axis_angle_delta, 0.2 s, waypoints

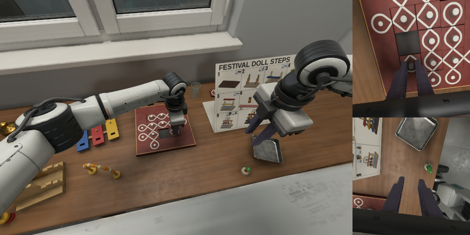R 305 -297 178, 0 0 -100, -100 1 0, 32. L 462 -72 34, 0 0 -100, 100 -1 0, 17. Base. Head -11 54. Camera 141 -14 584, 57 -11 -81, -20 -98 0

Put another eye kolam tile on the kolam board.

right position: 0.0 0.0 0.0; rotation: 0.32 -0.79 -0.53 0.1
left position: 0.0 0.0 -0.1; rotation: -0.43 0.24 0.87 0.1; gripper: 3.6
base: 0.0 0.0 0.0
